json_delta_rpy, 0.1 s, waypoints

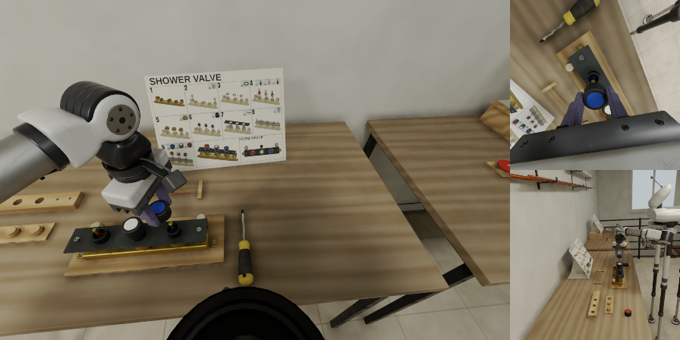R 509 158 175, 0 0 -100, -95 31 0, 39. Base. Head -6 47. Camera 249 -8 552, 68 -7 -73, -10 -100 0

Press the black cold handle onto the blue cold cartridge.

{"arm": {"position": {"x": 0.1, "y": -7.1, "z": -15.0}, "rotation": {"roll": -0.4, "pitch": 0.0, "yaw": -0.1}, "grip": 0.00}, "base": {"forward": 0.0, "left": -0.2, "turn_left": 0.0}}
